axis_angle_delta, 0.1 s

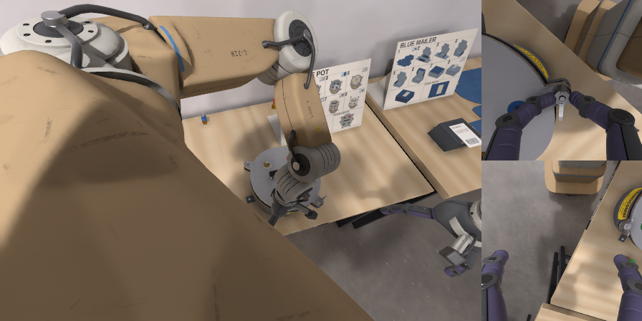R 399 -94 348, 0 0 -100, 0 100 0, 126, tips 0 -74 146, 0 74 147. L 251 141 167, 0 0 -100, -92 -39 0, 14, tips 0 16 145, 0 -14 146. Base. Head 55 60. Camera 54 55 806, 28 41 -87, 82 -57 0

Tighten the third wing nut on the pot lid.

right position: 0.0 0.0 0.0
left position: 0.0 0.0 0.0; rotation: -0.01 0.01 -1.00 5.3; gripper: 0.0; thumb: 0.0 -1.0 -0.4; index: 0.0 1.5 -0.6
